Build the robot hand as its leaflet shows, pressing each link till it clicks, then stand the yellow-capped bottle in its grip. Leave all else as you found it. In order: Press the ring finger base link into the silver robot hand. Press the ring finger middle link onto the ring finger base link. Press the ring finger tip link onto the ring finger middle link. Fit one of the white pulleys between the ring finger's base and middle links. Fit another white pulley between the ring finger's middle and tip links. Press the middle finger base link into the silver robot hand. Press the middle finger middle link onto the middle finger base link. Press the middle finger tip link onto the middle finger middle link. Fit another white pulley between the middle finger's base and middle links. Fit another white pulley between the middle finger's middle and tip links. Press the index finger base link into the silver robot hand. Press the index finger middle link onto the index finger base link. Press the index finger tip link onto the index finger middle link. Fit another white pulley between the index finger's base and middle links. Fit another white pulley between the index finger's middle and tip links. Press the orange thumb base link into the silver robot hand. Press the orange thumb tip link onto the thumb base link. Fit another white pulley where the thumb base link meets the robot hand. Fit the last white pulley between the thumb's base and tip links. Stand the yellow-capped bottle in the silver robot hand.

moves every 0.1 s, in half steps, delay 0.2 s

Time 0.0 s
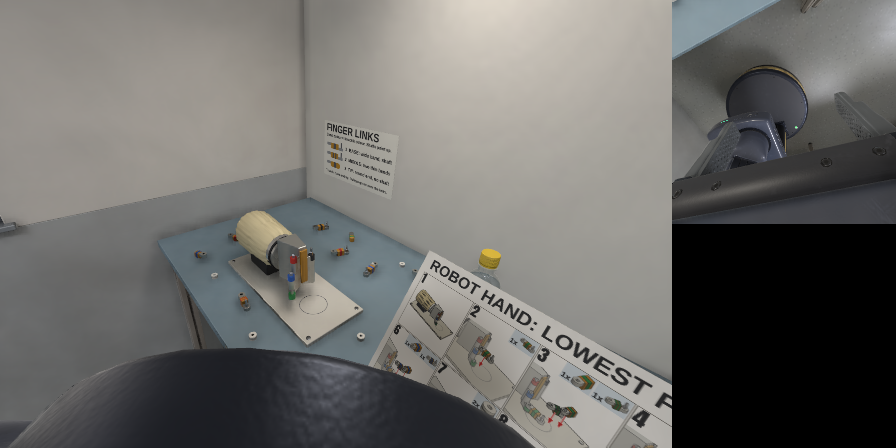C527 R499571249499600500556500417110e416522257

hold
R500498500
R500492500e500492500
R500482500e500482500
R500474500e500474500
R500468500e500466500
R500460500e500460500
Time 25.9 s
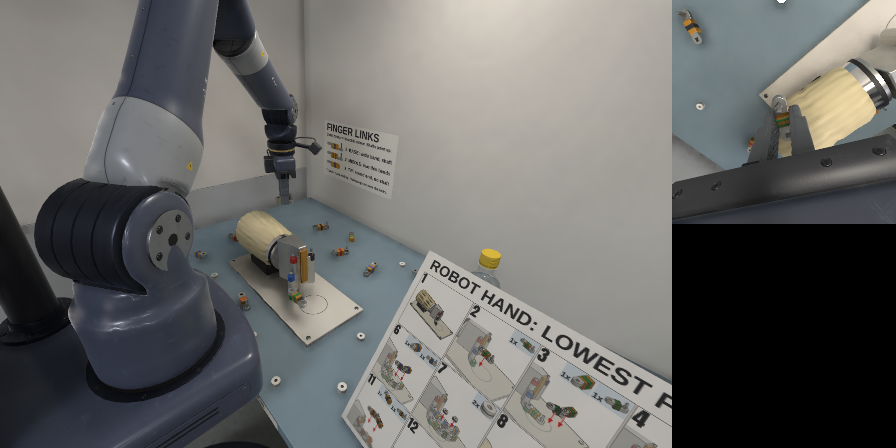C527 R470579434499600500528501404015e456463372

R548488379500518500500
R540490378500518500500
R534492378497518500500
R530504376497518500500
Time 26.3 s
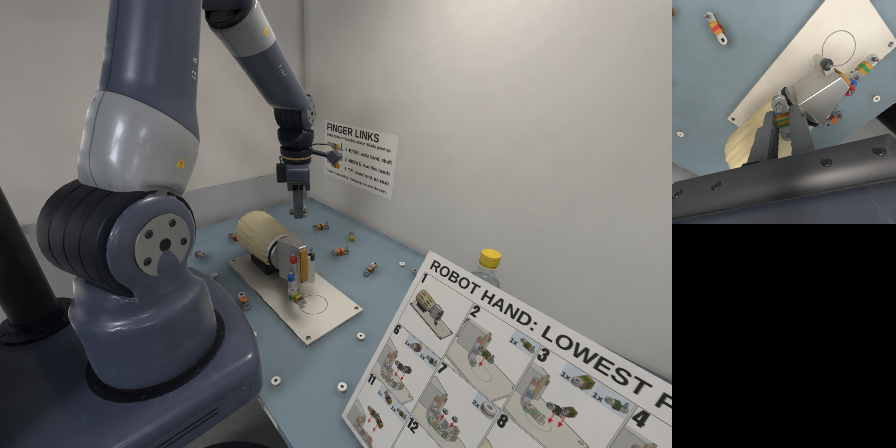C527 R482577405499600501512501401015e459455355

R527522379499516498500
R523554395499514498500
R520582416499512498500
R515594444499510498500
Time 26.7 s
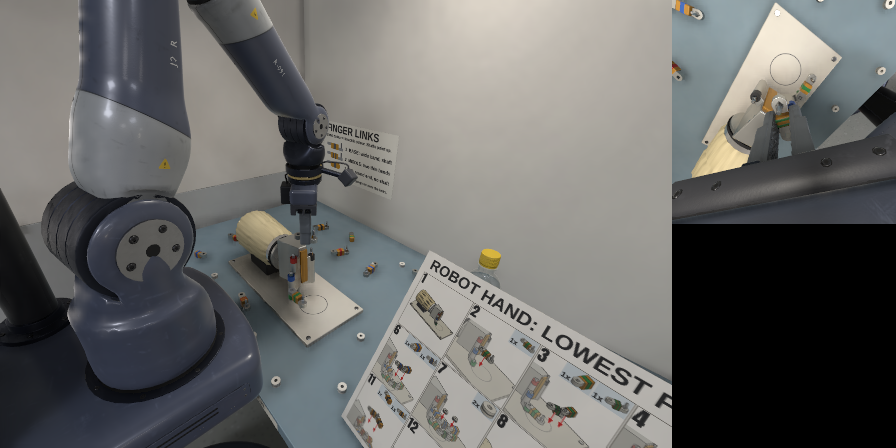C527 R487582383499600501502501400015e460452346

R508590472499508498500
R504572489500506500500
R502546496500504500500
R500520497
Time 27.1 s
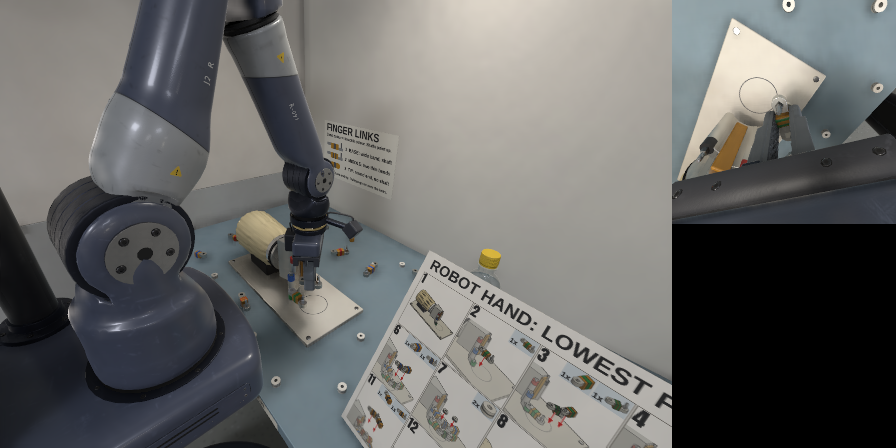C527 R489601375499600500495500400015e475460358

hold
R500500497
hold
hold
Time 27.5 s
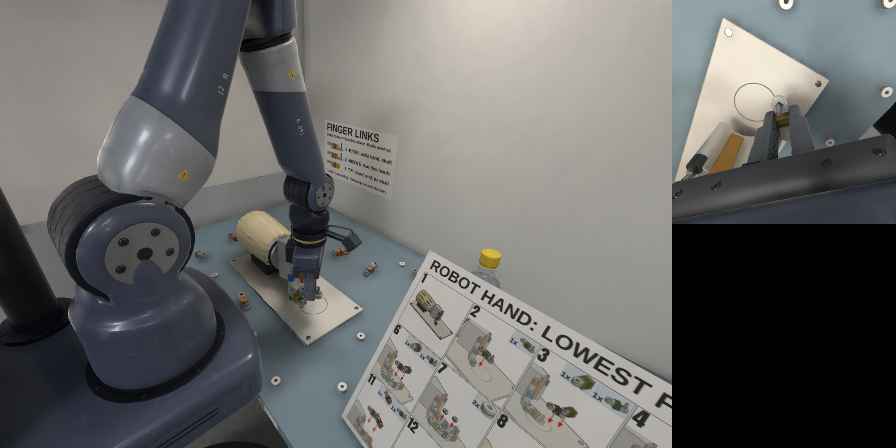C527 R489604375500600500494500400015e477462360

R497504500
R497508500
R499510498
R500510500
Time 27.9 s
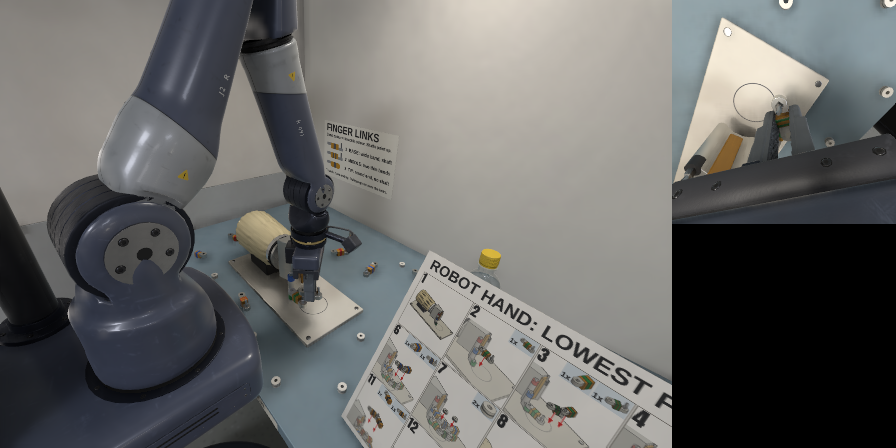C527 R489605375500600500494500400015e478463361

R500512500
R499510498
R500510497
R500510497
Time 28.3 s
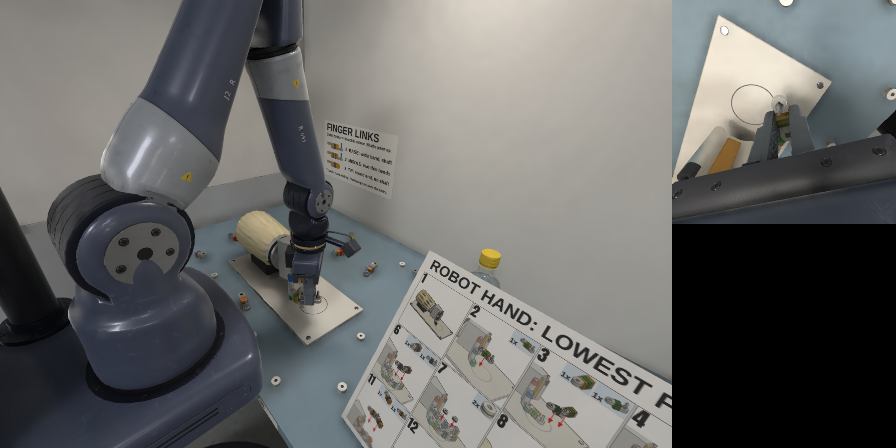C527 R489607375500600500494500400015e479465363

R500510497
R499510498
R499512498
R500512497
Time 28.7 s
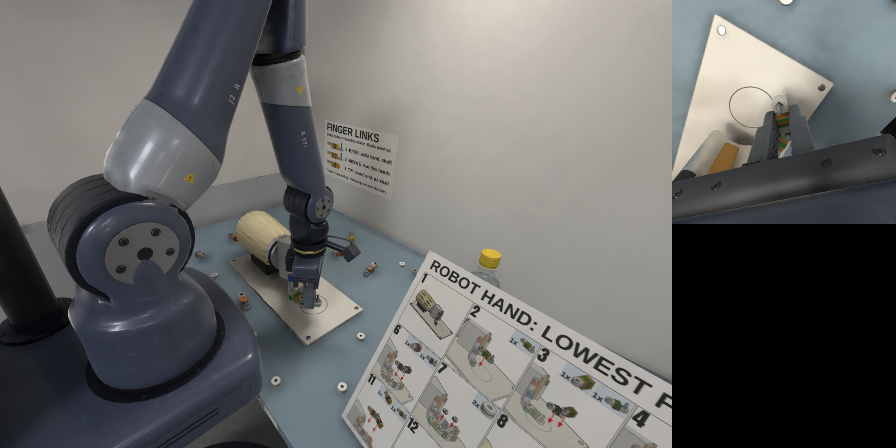C527 R489610375500600500494500400015e481467365

R500510497
hold
hold
R500504497500500500500
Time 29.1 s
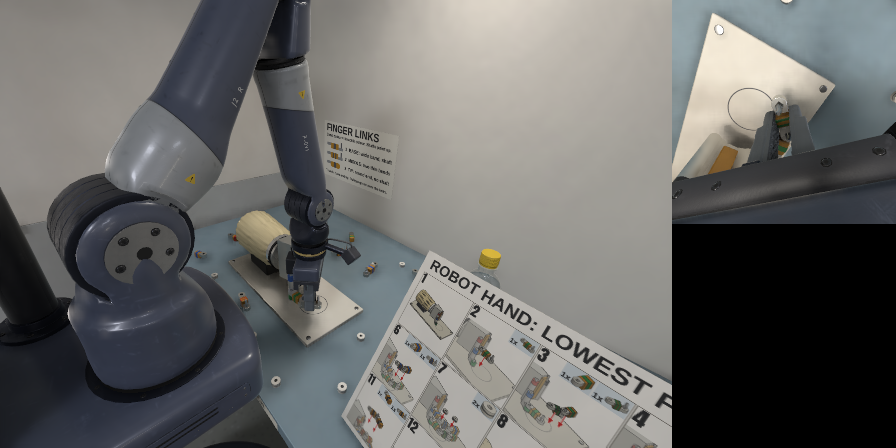C527 R489611375499600500494500400015e482468366

R500500497500500500514
R500500497500500500512
hold
R500498500
R500494500
R500478500
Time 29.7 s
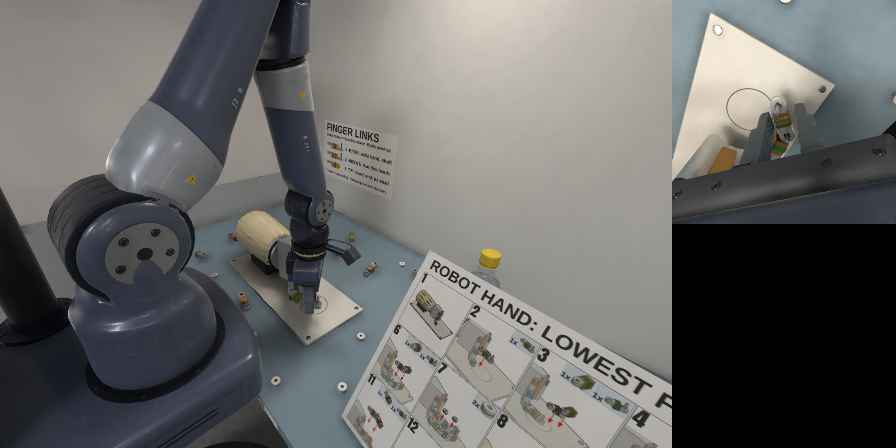C527 R489611375499600499494499400027e482468366

R503458503500502500500
R518440527500512500500
R536434556500526500500
R554460583500540500500
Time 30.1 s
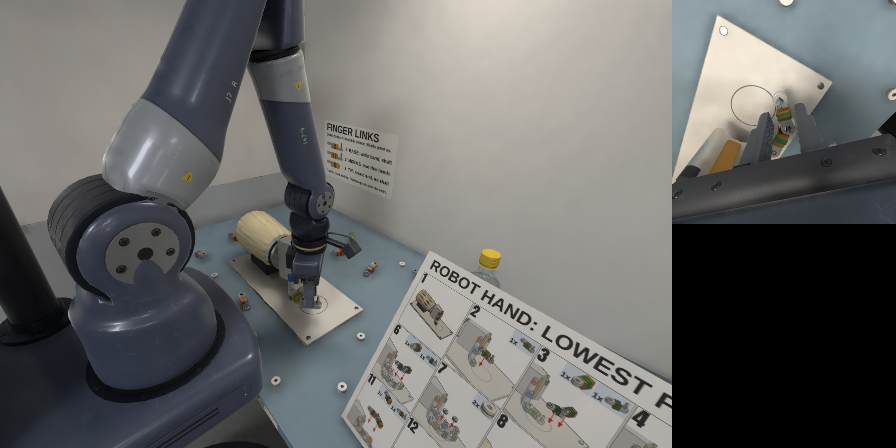C527 R490604376499600499493499400027e476462360

R562494602500550500500
R563514612501558502500
R557520615501562502500
R550524618500566500500
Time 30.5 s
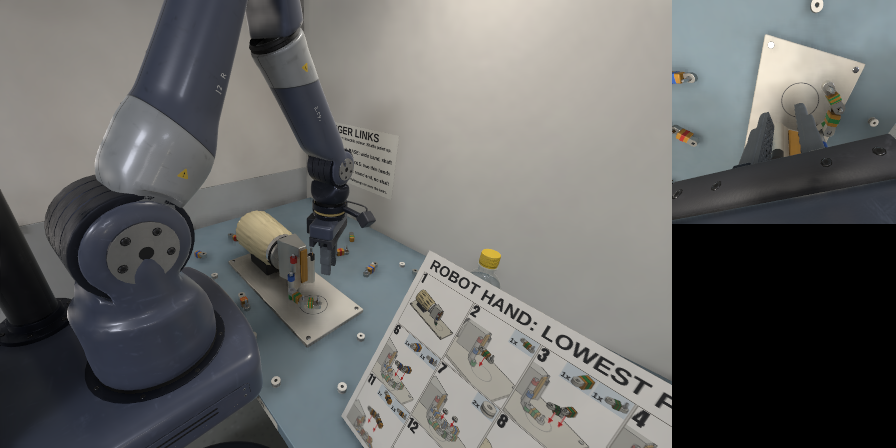C527 R502598396499600499461499408027e478466366

R540524622502568499500
R531524624502568499500
R524524628502566499500
R518522627502562499500
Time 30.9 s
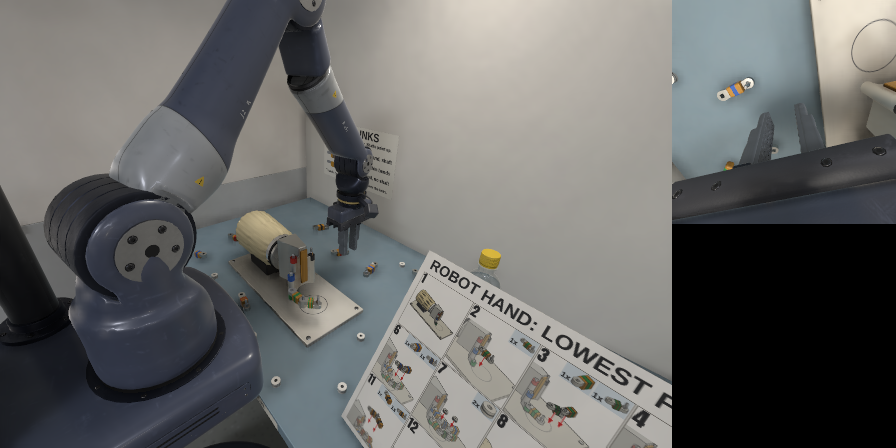C527 R511603423499600499421499439027e483480381

R515520624502556499500
R511520613502546499500
R506518598502536499500
R504512571503522500500
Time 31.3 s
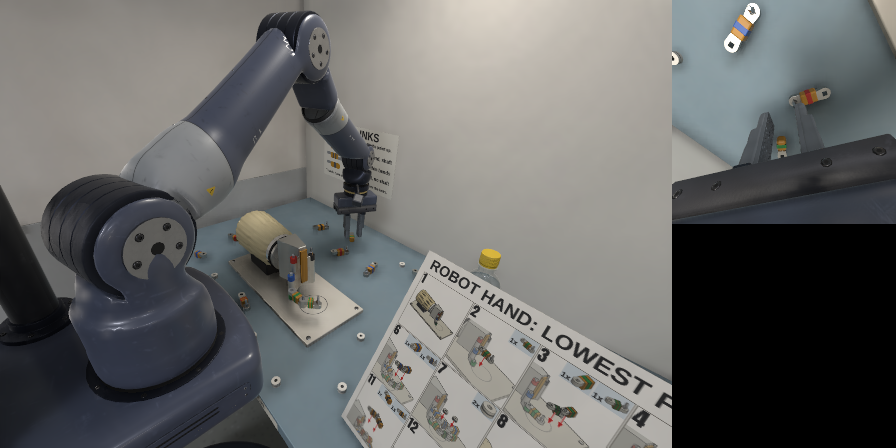C527 R515609451499600499402499479027e484498395

R501506544503512500500
R501502520
hold
hold
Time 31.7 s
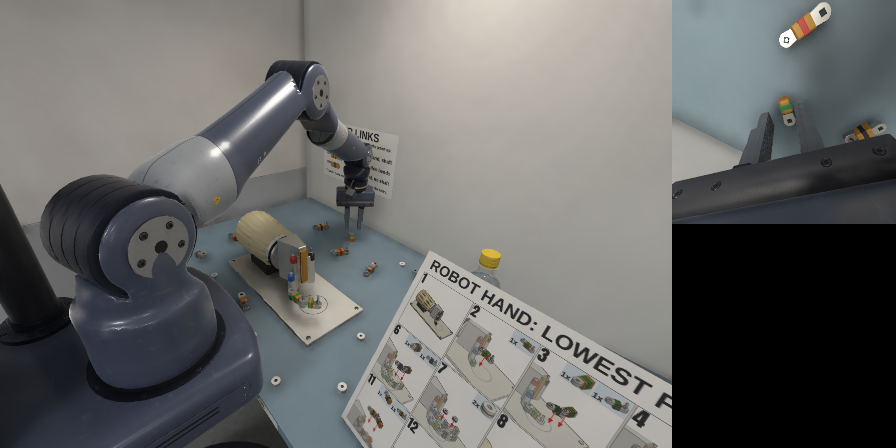C527 R515612465499600500400499495027e484509400

hold
R500516497
R499536496500498500500
R499546496
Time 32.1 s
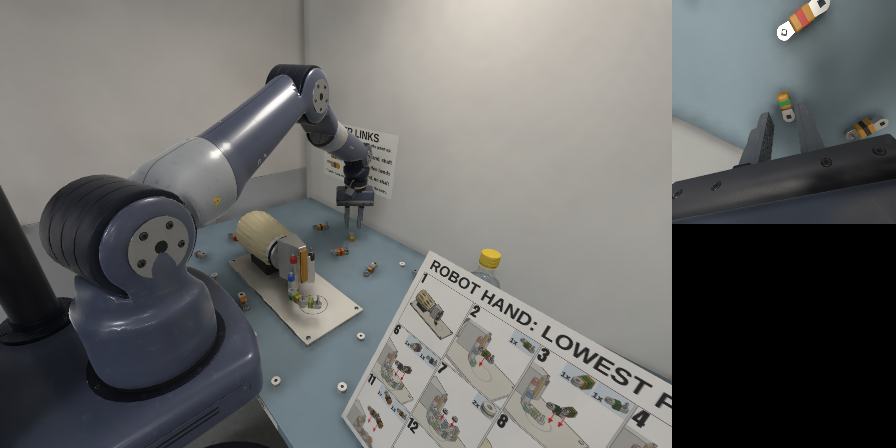C527 R515614465499600500400499494027e484510400

R499544498
R500530500
R500516497502500499473
R500506497
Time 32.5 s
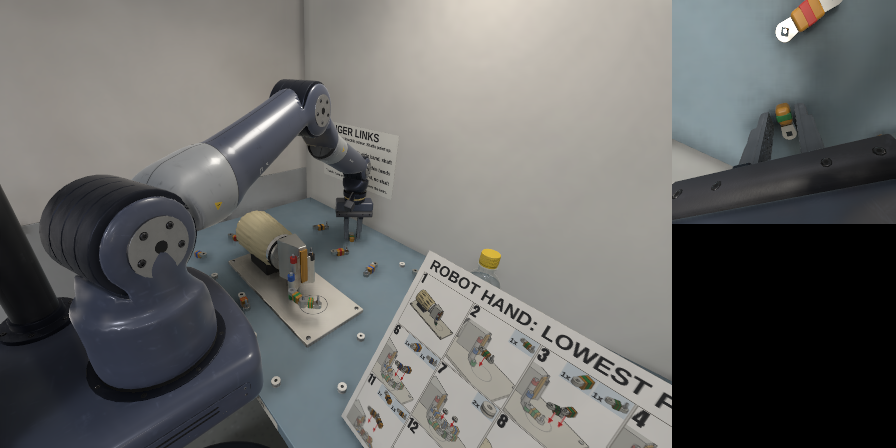C527 R515623465500600500400500494027e484516402

hold
hold
R500496497
R500486497
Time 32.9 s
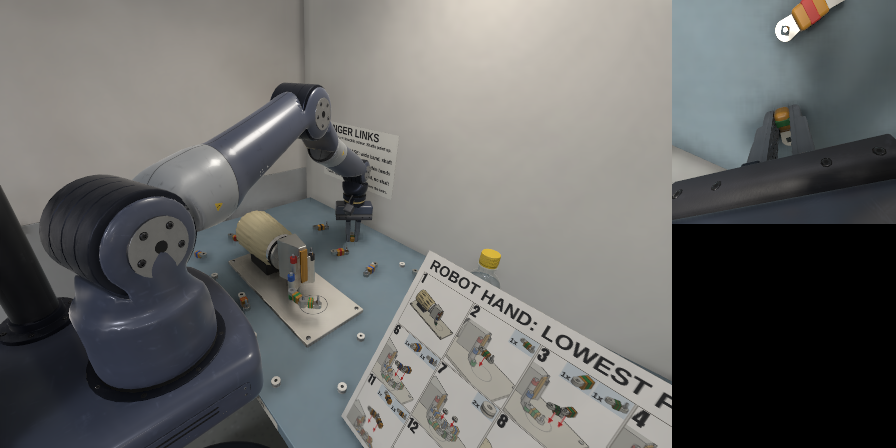C527 R515623465500600500400500494015e484516402

R500474497
R499458498
R499452498
R500468497
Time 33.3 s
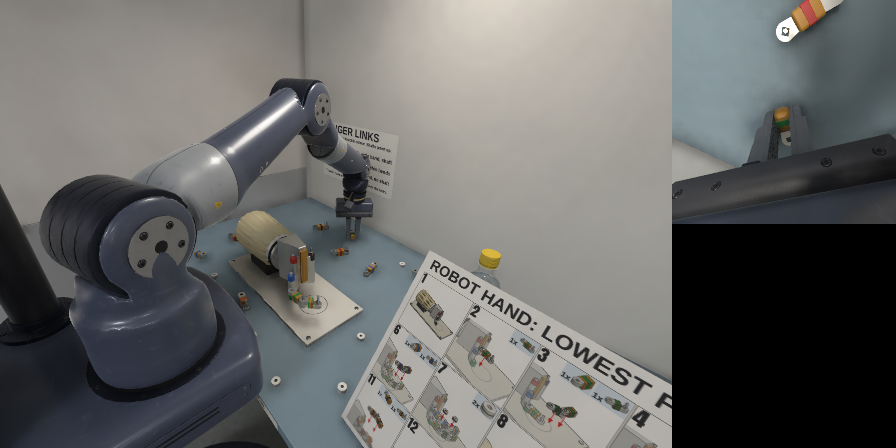C527 R515617465500600500400500494015e484513401

R500488497
hold
hold
R500482476500490500500
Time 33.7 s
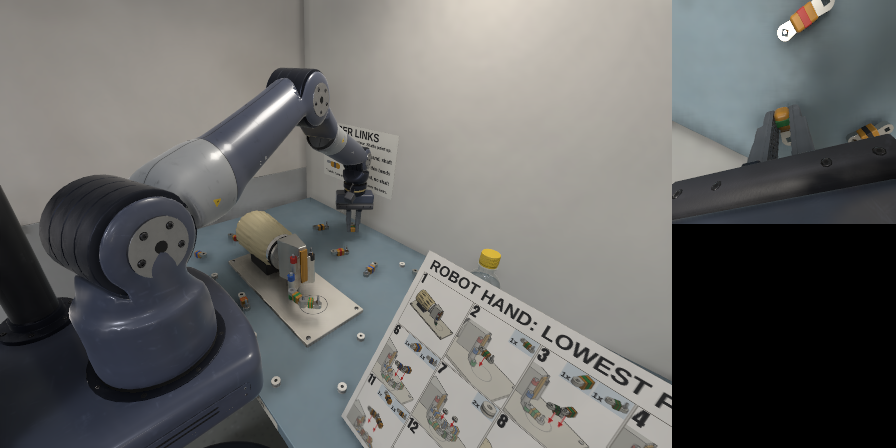C527 R515614465500600500400500494015e484510401

R502468451500476500500
R504464419500458500500
R506472394500444500500
R507478383500432500500
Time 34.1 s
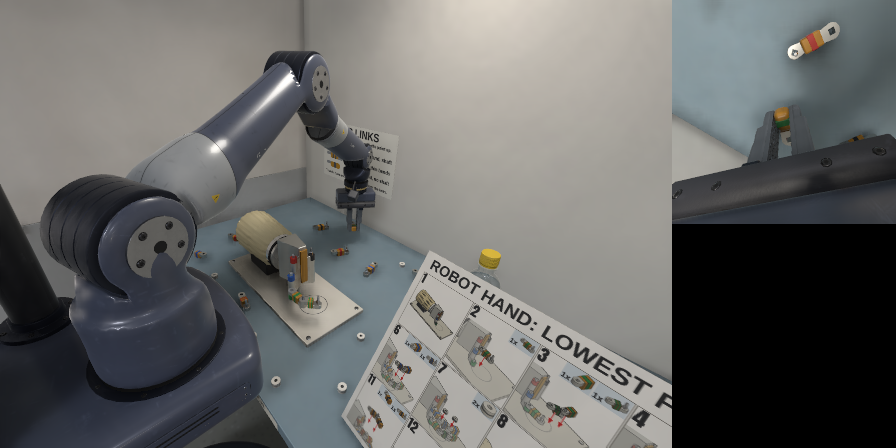C527 R516609455500600500403500476015e484499395

R503484381497424500500
R497488386497418500500
R491488389500416500500
R483486393500418500500
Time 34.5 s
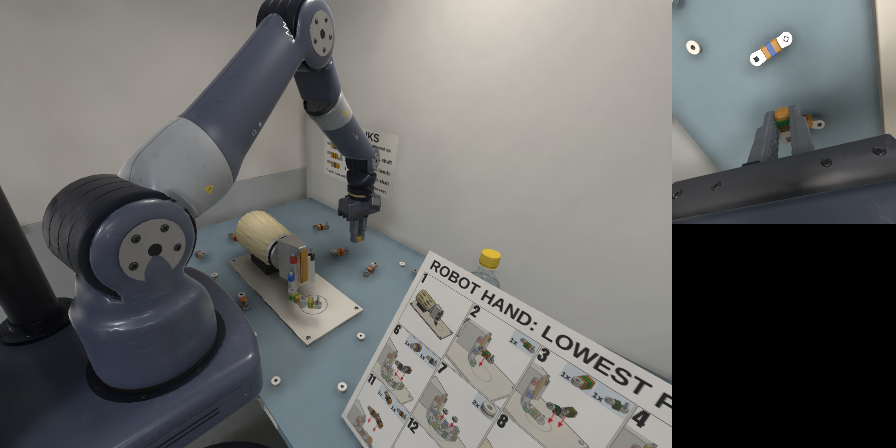C527 R517605428500600500437500422015e485483383

R475486395497418500500
R467488399497418500500
R460488397500418500500
R452488393500422500500
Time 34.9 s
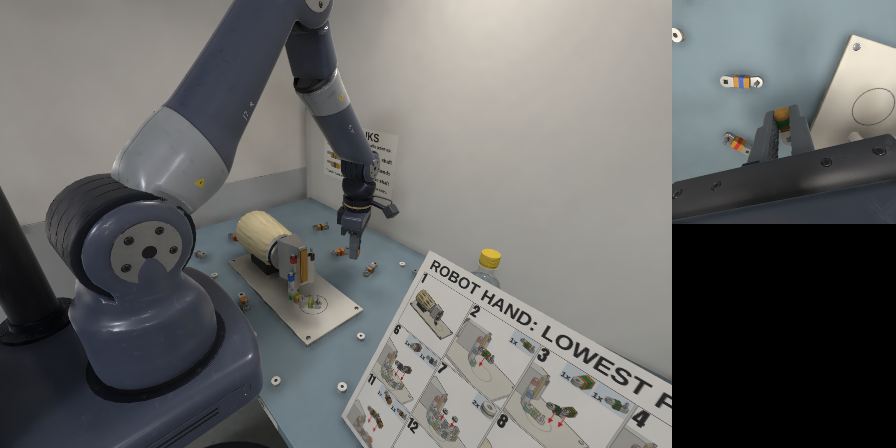C527 R512603407500600500487500401015e484472372

R449490396499428498500
R451498407497440500500
R457506420498454501500
R471514446500470500500
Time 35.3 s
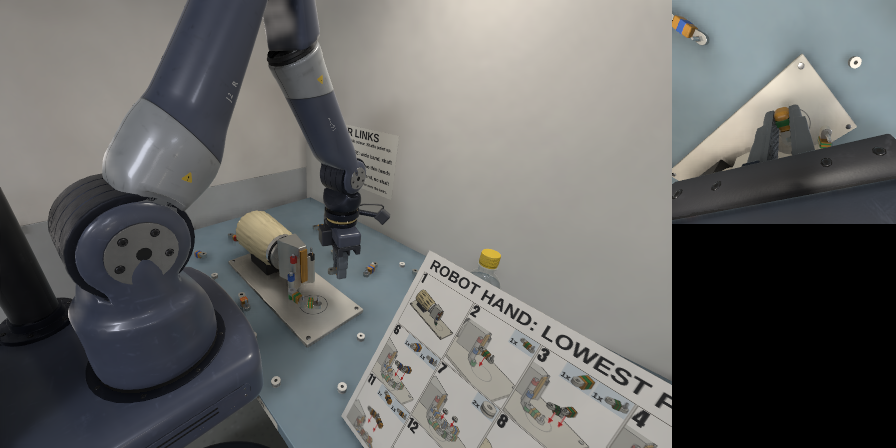C527 R501601383500600500543500410015e480464361

R485518468500482500500
R493512485
hold
hold
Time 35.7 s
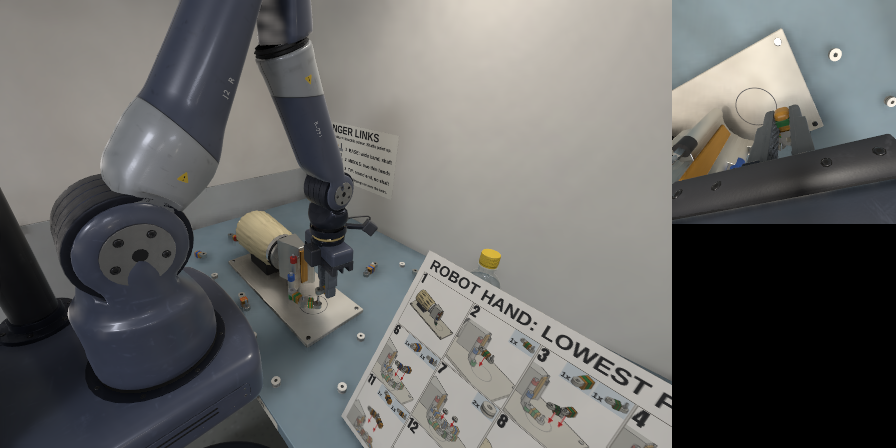C527 R498604377500600500554501416015e481464360

hold
hold
hold
R500500500
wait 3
R500502500
R500506500500502500500
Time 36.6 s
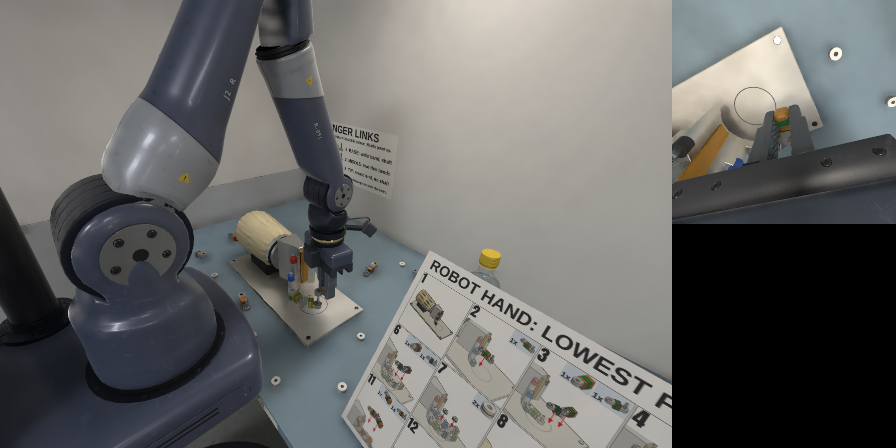C527 R498604377500600500553500415015e481464360

R500510500
R500510500
R500510500
R499510498
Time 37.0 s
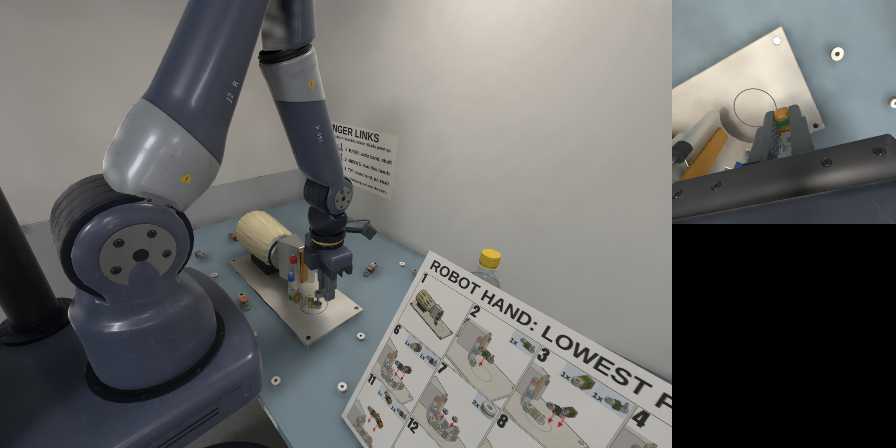C527 R498606377500600500553500415015e482466361

R499510498
R499510498
R500512500
R502512499
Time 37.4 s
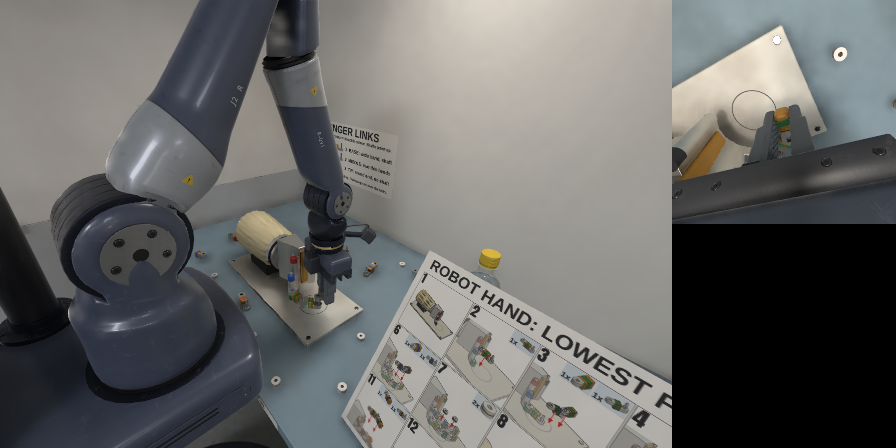C527 R497609377500600500553500415015e484467363

R500510497
R499510498
R499510498
hold
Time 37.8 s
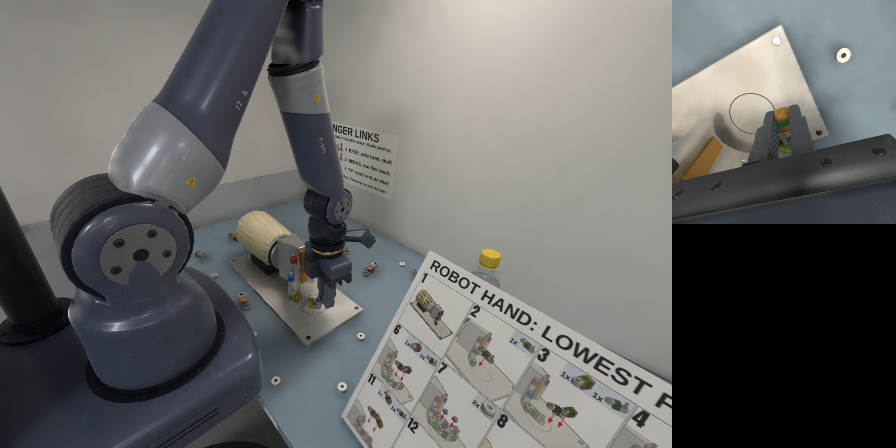C527 R497611377499600500553500415015e486469365

hold
R500504500
R500500500500500500515
R499500498500500500512
hold
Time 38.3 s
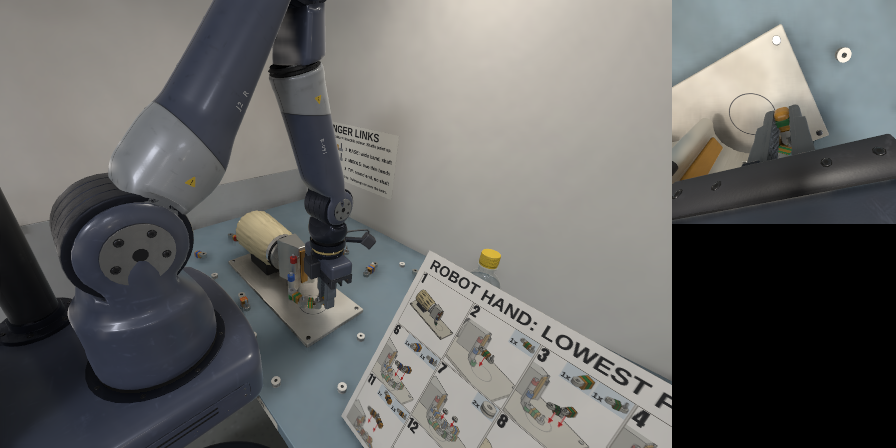C527 R497611378499600500553500415021e486469365

hold
R502496499
R502480499
R502462496500496500500
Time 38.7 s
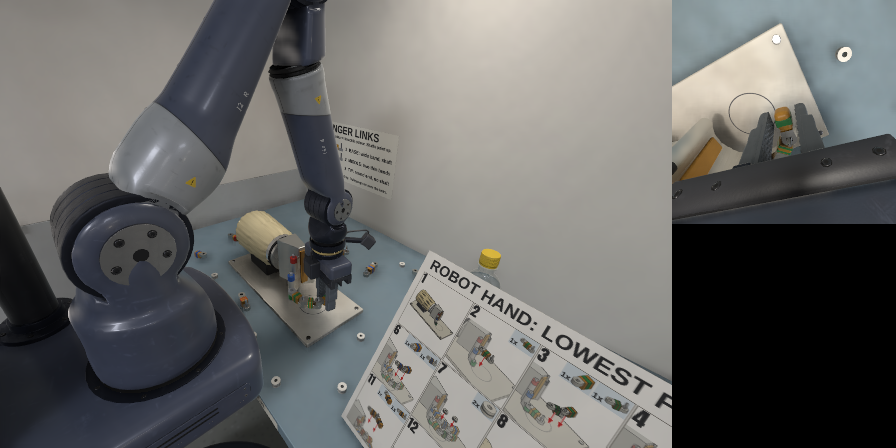C527 R497611377499600500553500415027e486469365

R503444479500476500500
R506436458500452500500
R510458438500434500500
R514490427500424500500
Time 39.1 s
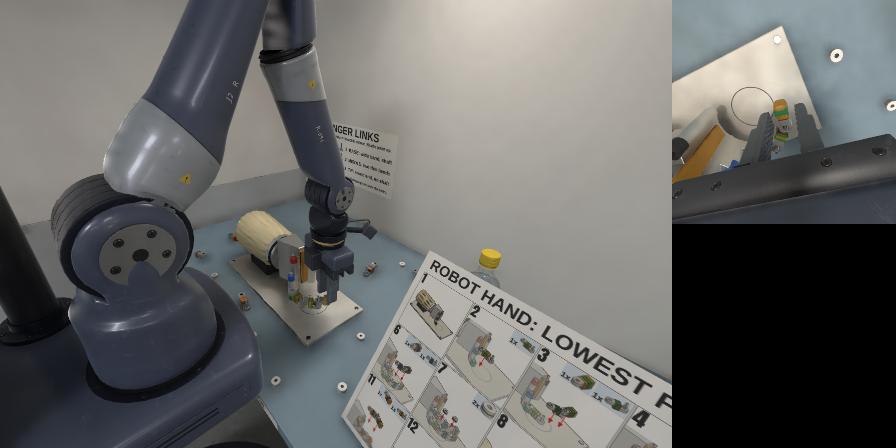C527 R498600373499600500568500426027e479461354

R514510427500418500500
R515516432499416498500
R513520436499418498500
R512522434500418500500
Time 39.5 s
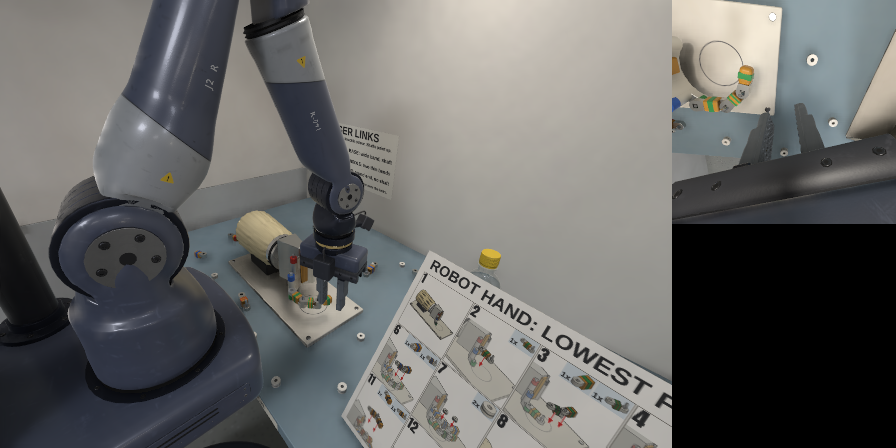C527 R501600360499600500596501470027e483460346

R513526430499418498500
R512530429500422497500
R511532440499436498500
R509532455499454498500
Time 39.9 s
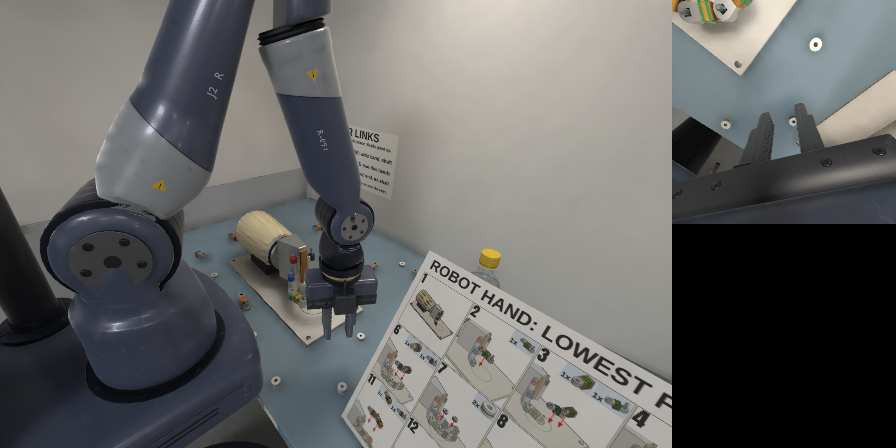C527 R504606343499600501593500538027e492463338

R505524475499472498500
R502516487499484498500
R500508494
hold
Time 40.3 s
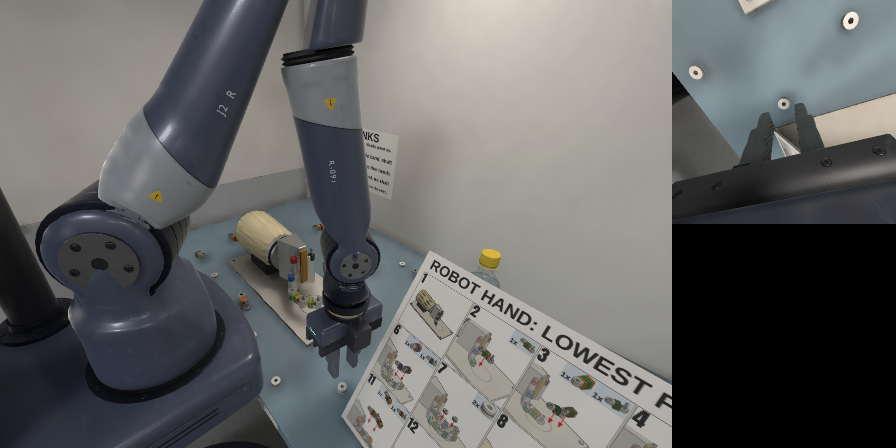C527 R506611337500600500581500559027e500468335

hold
R498518501
R497538503
R498544501
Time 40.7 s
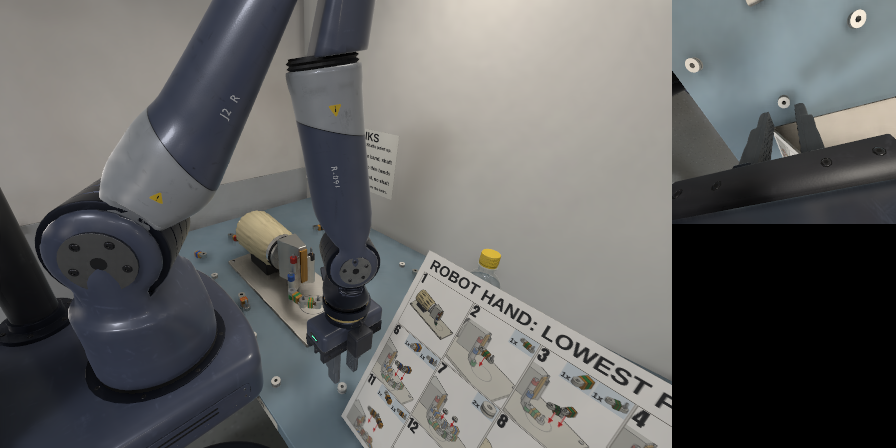C527 R506612337500600500580500560027e502470335

R500540500
R500530500
R500518500500500500473
hold
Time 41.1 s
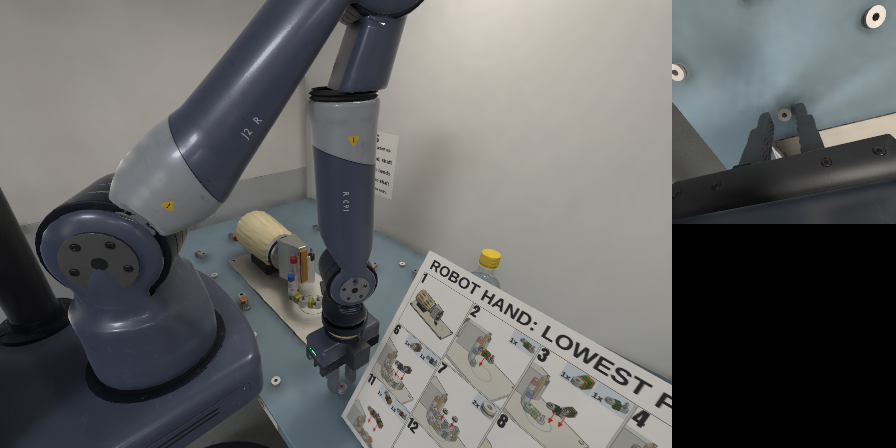C527 R506622337500600500580500560027e510478337

hold
R497504500500500500507
hold
hold
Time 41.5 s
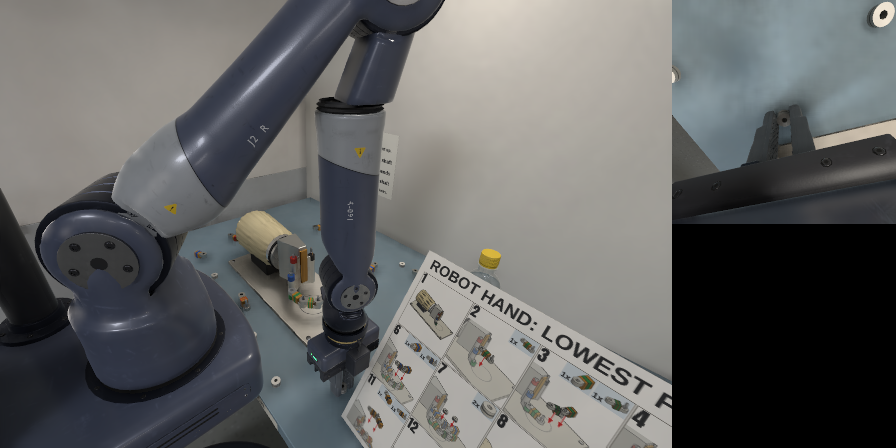C527 R506622337500600500580500560015e511479337

hold
hold
R500496500
R500494500500500500476
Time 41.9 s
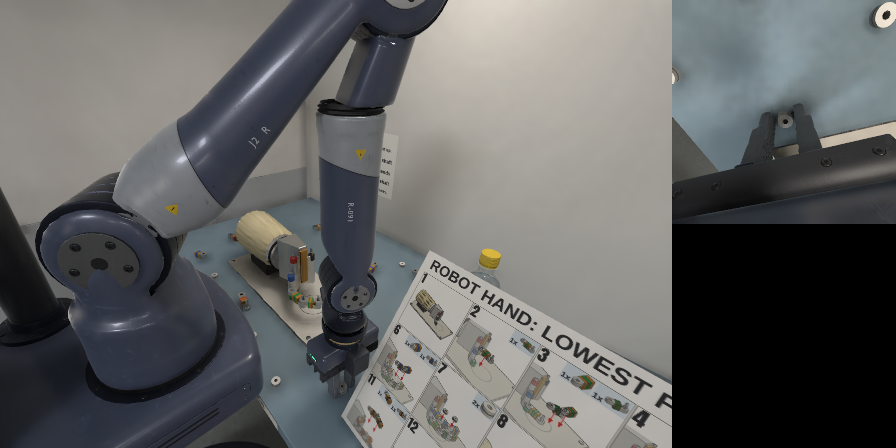C527 R505623337500600500580500560024e511479338

hold
hold
hold
R499498498
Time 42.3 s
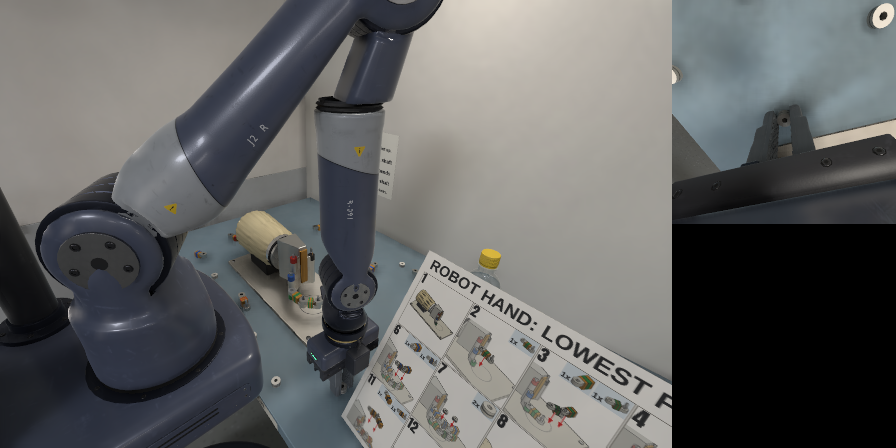C527 R506622337500600500580500560015e511479338

R499488498
R499476498
R500460500
R500454500
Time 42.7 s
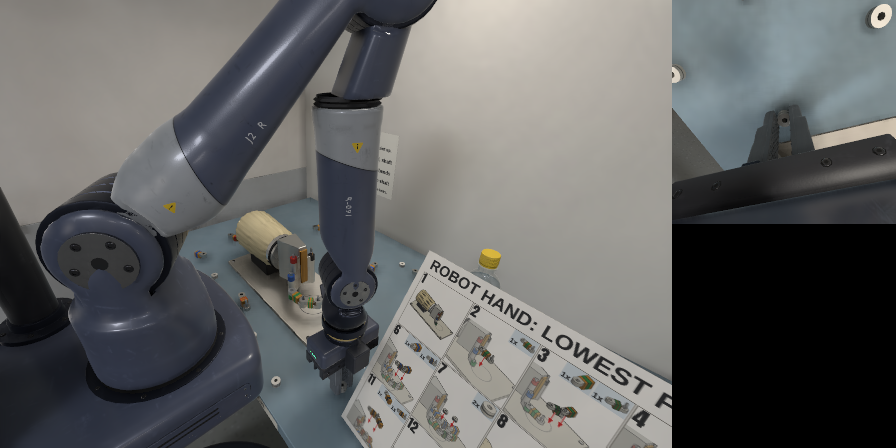C527 R505618337500600500580500560015e508476337

R499468498
hold
R500500500
hold
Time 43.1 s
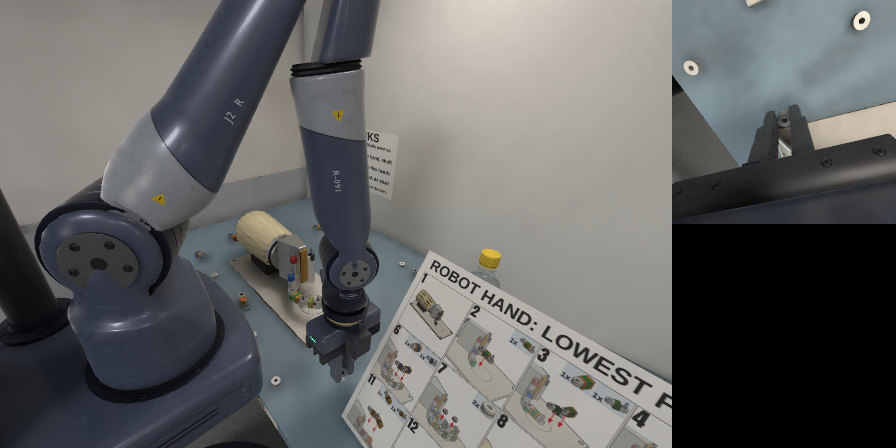C527 R505613337500600500580500560015e501469335

R498498501
R495484510
R487470525500496500500
R469458559500492500500
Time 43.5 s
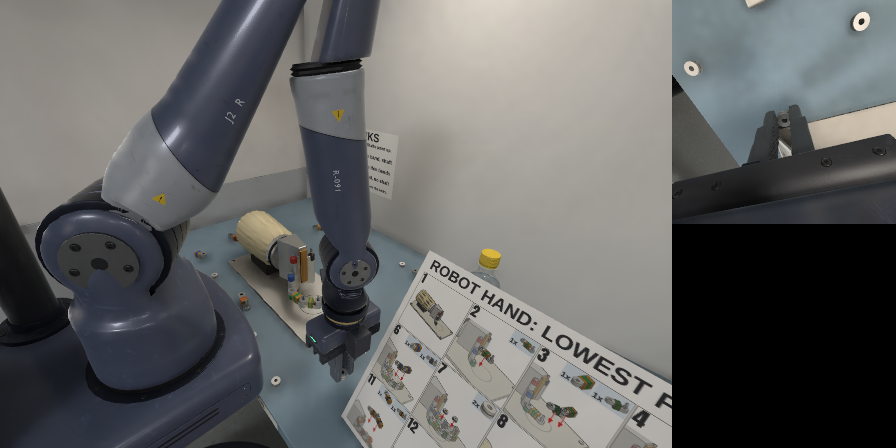C527 R505611339500600500580500560015e500468336

R453452592500488500500
R443456611501484502500
R441464612501484502500
R446474603501488502500
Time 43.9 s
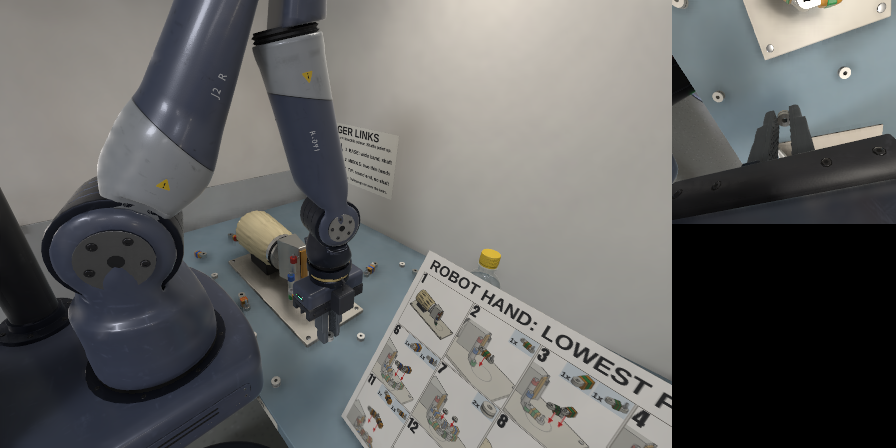C527 R496602355500600499574500567015e483460347

R454486588504490502500
R469502562504492502500
R482512537
R492510518
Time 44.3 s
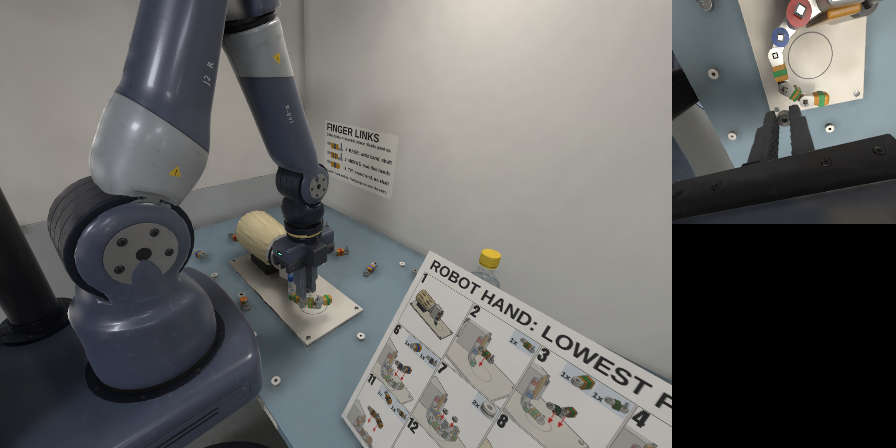C527 R486599374500600500569500573015e472459356

hold
hold
hold
R500502497
